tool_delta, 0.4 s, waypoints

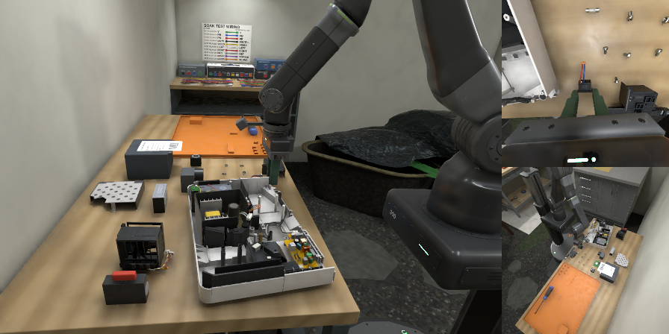R 73 351 719, 0 100 0, -15 0 99, 26. Camera 379, 2 41 91, 100 -5 0

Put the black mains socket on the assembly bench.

R500499502500500500515
